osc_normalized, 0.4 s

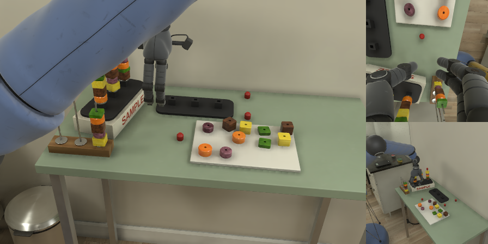R 569 -494 160, -3 2 -100, -99 10 4, 41, tips 0 -32 176, 15 31 178, -15 31 178. Base. Camera -337 -565 674, 83 0 -56, 1 -100 1

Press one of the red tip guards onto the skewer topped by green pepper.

[0.094, -0.323, -0.495, 0.006, 0.005, 0.000, 0.47, 0.000, 0.000, 0.000, 0.000, 0.000, 0.000, 0.000, 0.000, 0.000, 0.000, 0.000, 0.000]
